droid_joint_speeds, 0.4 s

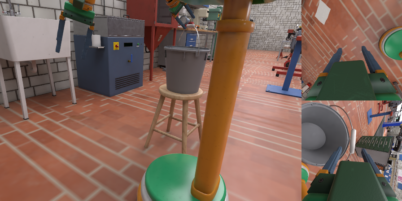R joints 117 65 -137 116 -108 116 -100, 244 -425 859, -31 -74 -60, -41 -46 79, 64. L joints 45 74 -72 127 46 -74 23, 332 272 725, 29 14 -95, -54 -80 -28, 64. Torso joints 689. Camera -214 631 796, 51 -78 -35, -83 -56 4

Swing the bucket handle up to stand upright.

[-0.03, -0.72, 0.25, -0.44, 0.57, 0.05, 0.09, 0.20, 0.01, 0.01, 0.00, 0.02, 0.01, -0.01, 0.00, 0.20, -0.003]
